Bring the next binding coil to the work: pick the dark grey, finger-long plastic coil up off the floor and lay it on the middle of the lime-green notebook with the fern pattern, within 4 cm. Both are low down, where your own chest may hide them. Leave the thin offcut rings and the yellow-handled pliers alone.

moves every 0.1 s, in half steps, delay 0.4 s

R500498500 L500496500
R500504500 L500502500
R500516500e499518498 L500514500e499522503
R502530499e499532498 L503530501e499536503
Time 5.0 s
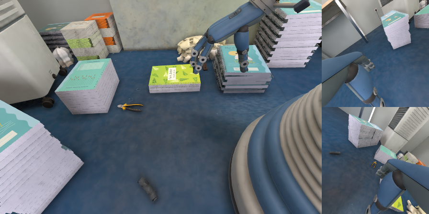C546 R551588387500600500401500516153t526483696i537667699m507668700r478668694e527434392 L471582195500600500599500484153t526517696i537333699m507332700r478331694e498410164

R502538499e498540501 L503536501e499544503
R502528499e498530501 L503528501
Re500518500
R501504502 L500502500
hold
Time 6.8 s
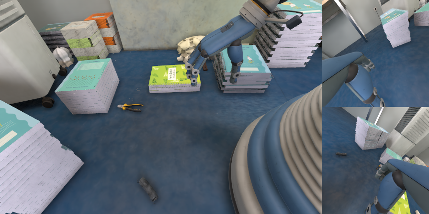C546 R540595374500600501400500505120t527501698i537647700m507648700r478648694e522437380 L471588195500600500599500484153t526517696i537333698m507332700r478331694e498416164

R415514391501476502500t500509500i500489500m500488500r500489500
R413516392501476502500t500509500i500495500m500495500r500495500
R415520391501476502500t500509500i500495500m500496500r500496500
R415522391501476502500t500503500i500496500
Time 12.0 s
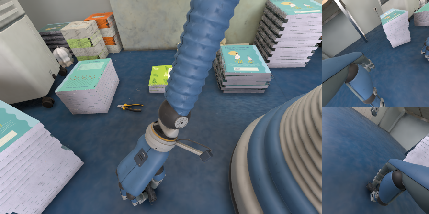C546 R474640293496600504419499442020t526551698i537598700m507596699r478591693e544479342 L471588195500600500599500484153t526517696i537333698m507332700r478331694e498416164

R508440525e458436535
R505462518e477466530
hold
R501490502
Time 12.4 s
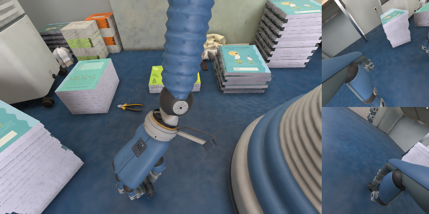C546 R475628296495600504419498441020t526551698i537598700m507596699r478591693e530462347 L471588195500600500599500484153t526517696i537333698m507332700r478331694e498416164

hold
hold
hold
hold
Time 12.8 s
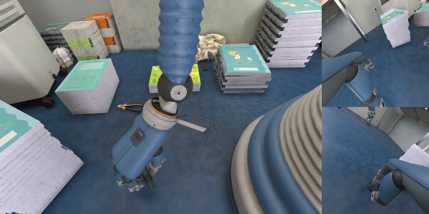C546 R475624298496600504419500441020t526551698i537598700m507596699r478591693e527457351 L471588195500600500599500484153t526517696i537333698m507332700r478331694e498416164

hold
R502494499
hold
hold
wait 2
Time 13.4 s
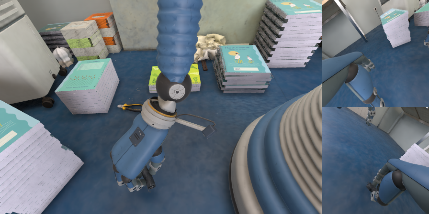C546 R476624298497600504419500441020t526551698i537598700m507596699r478591693e526457351 L471588195500600500599500484153t526517696i537333698m507332700r478331694e498416164

R504490521500502500500
R509484543500506500500
R513478570500510500500
R519476585500512500500
R524474603499512498500
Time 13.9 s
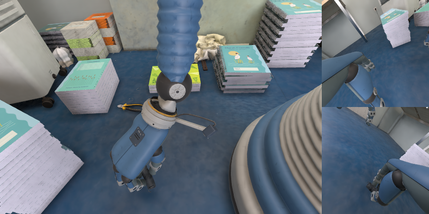C546 R476623298497600504419500441020t526551698i537598700m507596699r478591693e526456351 L471588195500600500599500484153t526517696i537333698m507332700r478331694e498416164

R526470620499512498500
R528470632499512498500
R530470637499512498500
R531474639499512498500
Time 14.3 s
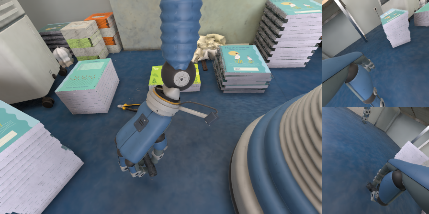C546 R478620310496600505416499446020t526551698i537598700m507596699r478591693e524451360 L471588195500600500599500484153t526517696i537333698m507332700r478331694e498416164

R530476642501514497500e518474605
R530480642501514497500e525478604
R531482644501514497500
R531486644499514498500
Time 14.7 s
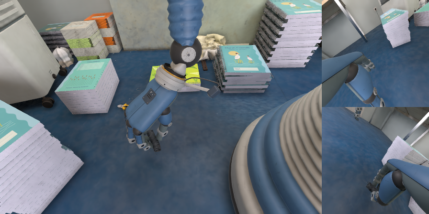C546 R483615331496600505412499452020t526551698i537598700m507596699r478591693e524445376 L471588195500600500599500484153t526517696i537333698m507332700r478331694e498416164

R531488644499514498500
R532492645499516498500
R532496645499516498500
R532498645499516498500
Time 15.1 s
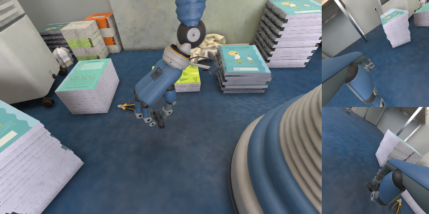C546 R488612354497600505409499459020t526551698i537598700m507596699r478591693e528441392 L471588195500600500599500484153t526517696i537333698m507332700r478331694e498416164

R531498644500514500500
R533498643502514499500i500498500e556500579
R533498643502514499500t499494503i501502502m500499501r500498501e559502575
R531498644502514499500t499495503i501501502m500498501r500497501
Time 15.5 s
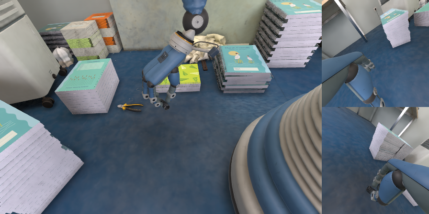C546 R493612377498600505406500467007t527560695i536592698m507594698r478590693e535439407 L471588195500600500599500484153t526517696i537333698m507332700r478331694e498416164

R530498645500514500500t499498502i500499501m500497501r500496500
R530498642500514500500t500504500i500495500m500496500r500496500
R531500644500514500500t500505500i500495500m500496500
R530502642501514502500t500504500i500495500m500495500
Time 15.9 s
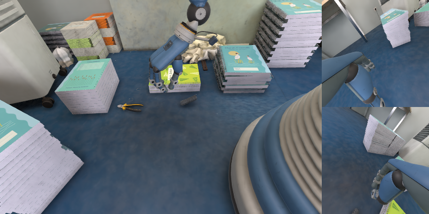C546 R498612399499600505404500474010t527557697i537593700m507593699r478589694e544439420 L471588195500600500599500484153t526517696i537333698m507332700r478331694e498416164

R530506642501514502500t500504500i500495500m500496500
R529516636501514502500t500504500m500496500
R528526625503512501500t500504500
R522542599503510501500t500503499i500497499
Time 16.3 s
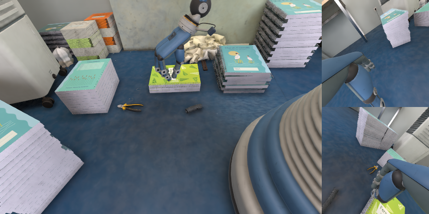C546 R503612422500600504402500481001t527561698i537587700m507588699r478585694e554439429 L471588195500600500599500484153t526517696i537333698m507332700r478331694e498416164

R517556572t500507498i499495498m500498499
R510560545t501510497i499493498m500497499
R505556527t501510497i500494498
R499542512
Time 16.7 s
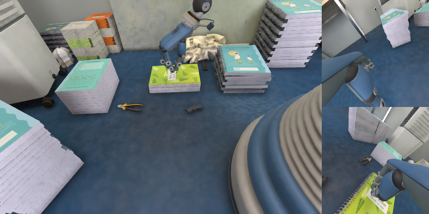C546 R507615441500600504401500487000t527564698i537585700m507584699r478585694e560443432 L471588195500600500599500484153t526517696i537333698m507332700r478331694e498416164

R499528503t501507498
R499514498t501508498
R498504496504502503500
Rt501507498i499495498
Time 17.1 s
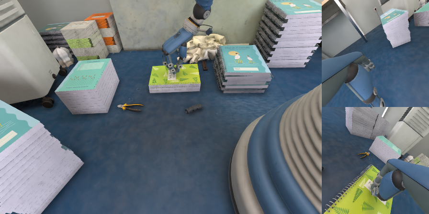C546 R510625449501600503401501488000t526566697i537584700m507582699r478585694e564456427 L471588195500600500599500484153t526517696i537333698m507332700r478331694e498416164

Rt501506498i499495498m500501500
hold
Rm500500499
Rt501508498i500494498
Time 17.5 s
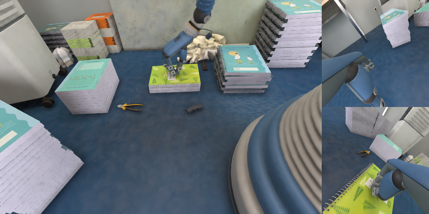C546 R509628449500600505401500489000t527566698i538584700m507582699r478585694e565461423 L471588195500600500599500484153t526517696i537333698m507332700r478331694e498416164

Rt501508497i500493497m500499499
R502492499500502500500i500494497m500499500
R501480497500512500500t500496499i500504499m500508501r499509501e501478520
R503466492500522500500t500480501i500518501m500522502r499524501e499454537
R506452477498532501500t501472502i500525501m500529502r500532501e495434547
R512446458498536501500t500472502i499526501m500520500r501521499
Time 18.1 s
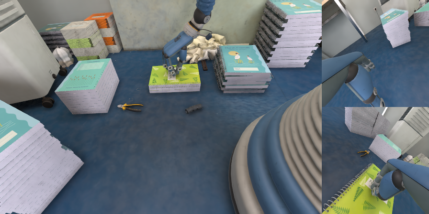C546 R509628449499600505401500489000t527567697i538585700m507582698r478585694e565461424 L471588195500600500599500484153t526517696i537333698m507332700r478331694e498416164

R518448434496538500500t499482500i499517499m500515499r501511499
R521454419496540500500t499491499
R526466410496542497500m500506500
R528476407496542497500t500499500
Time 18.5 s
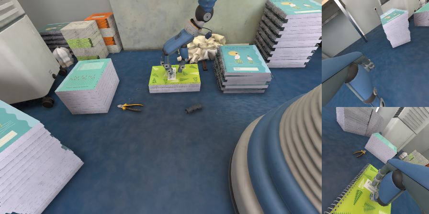C546 R510624448499600506400499502036t527544699i538605700m507607700r478613695e565455429 L471588195500600500599500484153t526517696i537333698m507332700r478331694e498416164

R530484406496544497500
R531490407496544497500
R528496407496546497500
R528500407497546499500e469522457
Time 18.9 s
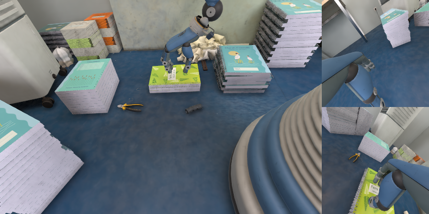C546 R513616433499600504404498529060t526532698i537618699m507618699r478618694e559444431 L471588195500600500599500484153t526517696i537333698m507332700r478331694e498416164

R528506407497546499500e474532455
R528510407499544498500e477540451
R528516407497544499500
R529520408497544499500
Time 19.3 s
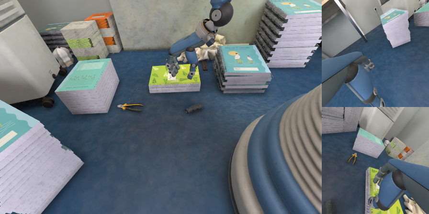C546 R518615419500600503415498553060t526532698i537618699m507618699r478618694e554445426 L471588195500600500599500484153t526517696i537333698m507332700r478331694e498416164

R527528409497544499500
R526534415497542499500
R521540424498540501500
R518540434498538501500
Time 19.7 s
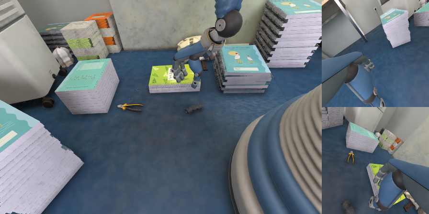C546 R522617404500600502431499573060t526532698i537618699m507618699r478618694e551451419 L471588195500600500599500484153t526517696i537333698m507332700r478331694e498416164

R514538452498536501500
R510530468498532501500
R507518483498522501500
hold
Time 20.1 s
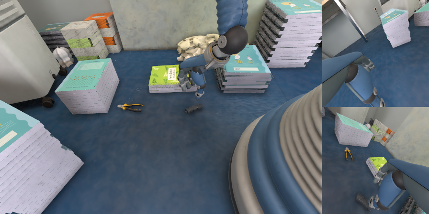C546 R526623391500600501451499587060t526532698i537618699m507618699r478618694e550461409 L471588195500600500599500484153t526517696i537333698m507332700r478331694e498416164

hold
R500500500500500500500
hold
hold
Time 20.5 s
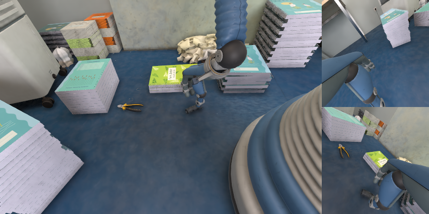C546 R527628387500600500464500593060t526532698i537618699m507618699r478618694e550466404 L471588195500600500599500484153t526517696i537333698m507332700r478331694e498416164

hold
hold
R500512500t500506500i500496501m500496501r500494500
R500528500
R499546498i500495500m500495500
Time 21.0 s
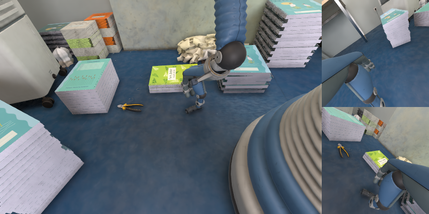C546 R527628387500600500464500593060t526532698i537618699m507618699r478618694e550466404 L471588195500600500599500484153t526517696i537333698m507332700r478331694e498416164

R499556498t500502499i500498499m500499499e522546464
R499554498t501506499i500496499m500498499
R502548499t500501500i500499500m500499500r500495500
R503534501t500503500i500497500m500498500
R502522499t500502500i500496500m500496500r500494500
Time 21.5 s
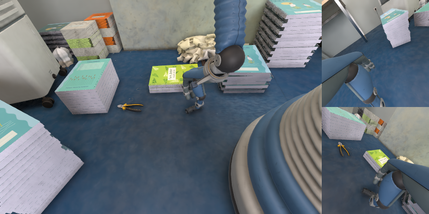C546 R527633387500600500464500593050t526537698i537613700m507613700r478613694e552471400 L471588195500600500599500484153t526517696i537333698m507332700r478331694e498416164

R501514502t500503500m500496500r500494500
R500508500t500503500i500496500m500496500r500494500
R500504500i500496500m500496500r500494500
R502504499t500503500m500496500r500494500
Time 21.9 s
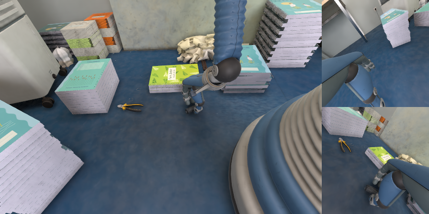C546 R527641387500600500464500593044t527541698i537610699m507612699r478608694e555476395 L471588195500600500599500484153t526517696i537333698m507332700r478331694e498416164

Rt500503500i500496500m500496500r500494500
Rt500503500i501496500m500496500r500494500
Rt500504500m500496500r500494500
Rt500505500i500496500m500496500r500494500
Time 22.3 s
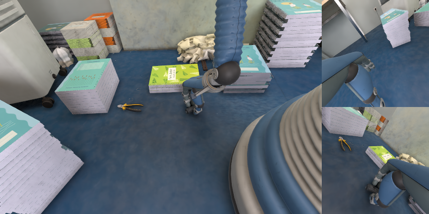C546 R527643387500600500464500593035t527544698i536605699m507606699r478601694e555477394 L471588195500600500599500484153t526517696i537333698m507332700r478331694e498416164

Rt500505500i500496500m500496500r500494499
R499500503t500506500i500496500m500496500r500494499
R499498503t500507499i500495500m500496500r500495500
R500494504t500508499i500496500m500496500
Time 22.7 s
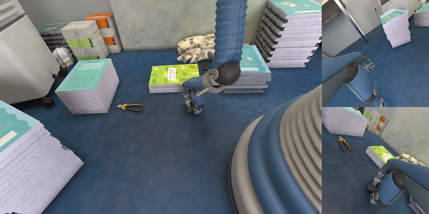C546 R527643386500600500464500593030t527545698i537601699m507602699r478594694e555477394 L471588195500600500599500484153t526517696i537333698m507332700r478331694e498416164

R500486504t500503499i500501500m500496500
R501472502m500496500
R500456500t500506499i500496499m500500499r500505500
R500442500t501510498i500493498m500500499
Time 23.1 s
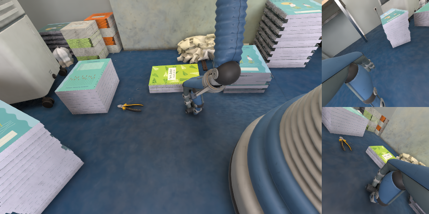C546 R527643386500600499464501593021t526549698i537596700m507596699r478586694e555477395 L471588195500600500599500484153t526517696i537333698m507332700r478331694e498417164

R500430500t501513497i499491498m500499499
R500424500m500497499
R500430500m500496499e485452541
R500442500i500492498
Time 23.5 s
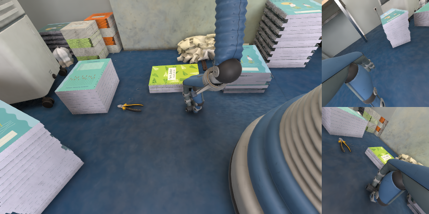C546 R527638387500600500464500593020t526550698i537597700m507595699r478588694e553473398 L471588195500600500599500484153t526517696i537333698m507332700r478331694e498416164

R499462498
hold
hold
R500496500
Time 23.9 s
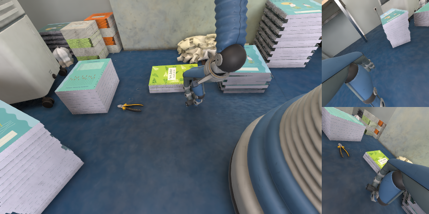C546 R527627387499600501464499593019t526551698i537596700m507595700r478590694e550465405 L471588195500600500599500484153t526517696i537333698m507332700r478331694e498416164

hold
hold
R495488516
R489478535
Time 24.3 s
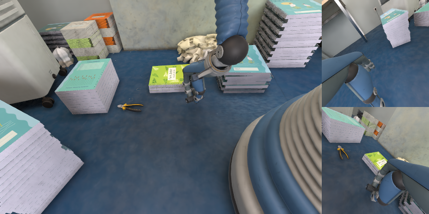C546 R527624387500600500464500593019t526551698i537596700m507595700r478590694e550464406 L471588195500600500599500484153t526517696i537333698m507332700r478331694e498416164

R481466559
R478462575
R472458593
R468456609e513444565
R463460620e521446566
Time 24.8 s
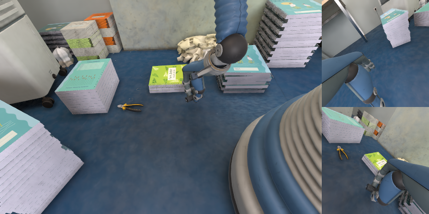C546 R526622390500600500464500593019t526551698i537596700m507595700r478590694e550461409 L471588195500600500599500484153t526517696i537333698m507332700r478331694e498416164

R460466627
R460474631
R459482634
R461492633
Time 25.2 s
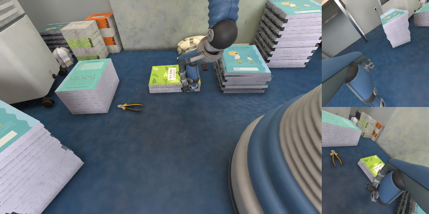C546 R521616404500600500464500593019t526551698i537596700m507595700r478590694e551452419 L471588195500600500599500484153t526517696i537333698m507332700r478331694e498416164

R460502631
R460514624e514512506
R464528613e514532493
R475544592
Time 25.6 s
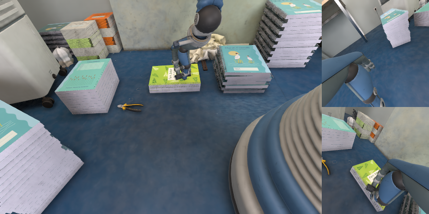C546 R515613425501600499464501593019t526551698i537596700m507595700r478590694e555445427 L471588195500600500599500484153t526517696i537333698m507332700r478331694e498416164

R480554566
R489556539
R493552522
R497538508
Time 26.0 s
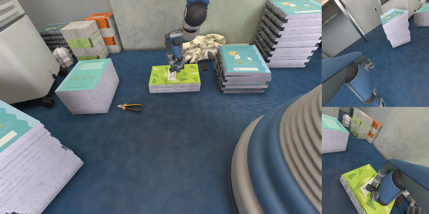C546 R509616445501600498464502593019t526551698i537596700m507595700r478590694e557448427 L471588195500600500599500484153t526517696i537333698m507332700r478331694e498416164

R499526503
R501514497
hold
hold
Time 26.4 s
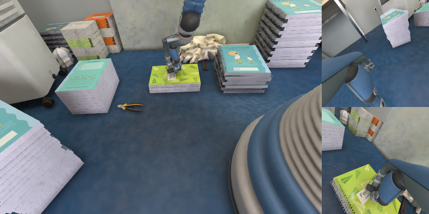C546 R507624452501600498464502593019t526551698i537596700m507595700r478590694e558455423 L471588195500600500599500484153t526517696i537333698m507332700r478331694e498416164

hold
hold
R502498499
R500500500t502508498i500494498
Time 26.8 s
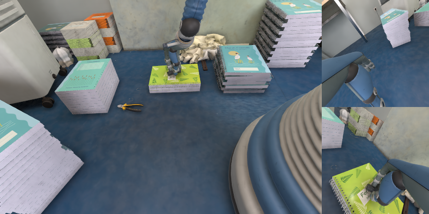C546 R507628453500600500464500593019t526551698i537596700m507595700r478590694e558459419 L471588195500600500599500484153t526517696i537333698m507332700r478331694e498416164

R500502500t501503499i500498499m500499499
Rt500499500i500501500m500501500r500501500
R502502499t500498500i500503500m500503500r500503500
Rt500497500i500504500m500504500r500504500
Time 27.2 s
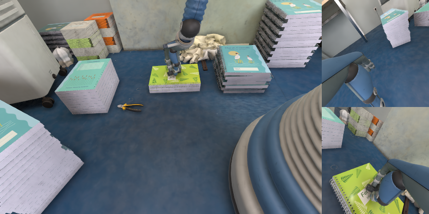C546 R507628453500600500464500593019t526551698i537596700m507595700r478590694e558460419 L471588195500600500599500484153t526517696i537333698m507332700r478331694e498416164

Rt500496500i500505500m500505500r500505500
R504498498t501487500i500512500m500512500r500516500
R503490496t501476500i499518500m500515500r500523500
R503480496t501472500i499519499m500516500r500517500
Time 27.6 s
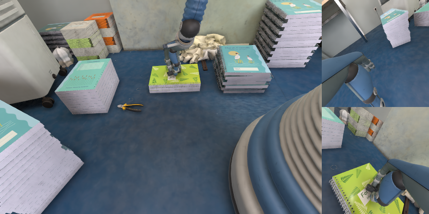C546 R506628453500600500464500593022t526549698i537597700m507597699r478592694e558460419 L471588195500600500599500484153t526517696i537333698m507332700r478331694e498416164

R502460499t500485500i500519499m500512500r500513500
R502440499t499500500i500507500r500507500
R507418496t500507500i500500501
R512400492i500496501e503410563
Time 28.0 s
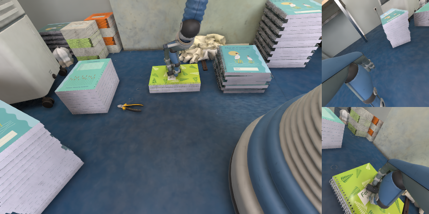C546 R507628453500600500464500593054t527532698i537613700m507612699r478612694e558459420 L471588195500600500599500484153t526517696i537333698m507332700r478331694e498416164

R518390486e510402567
R521390485e514404562
R522402482e516416553
R520422483
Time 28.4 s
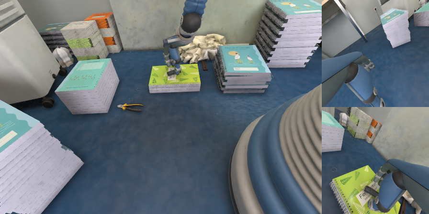C546 R507619452499600501464499593068t526527698i537622700m507621699r478621694e557448427 L471588195500600500599500484153t526517696i537333698m507332700r478331694e498416164

R516450487
hold
R504488498
hold
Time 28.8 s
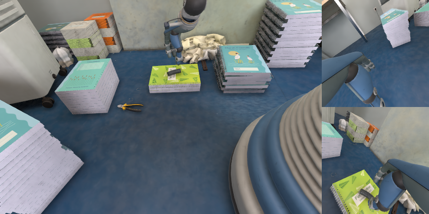C546 R510602450499600502464498593066t527528698i537621700m507621699r478622694e560434437 L471588195500600500599500484153t526517696i537333698m507332700r478331694e498416164

hold
hold
hold
hold
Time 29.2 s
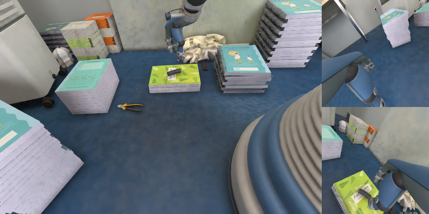C546 R511598448500600500464499593066t527528698i537621700m507621699r478622694e561431438 L471588195500600500599500484153t526517696i537333698m507332700r478331694e498416164

hold
hold
hold
hold
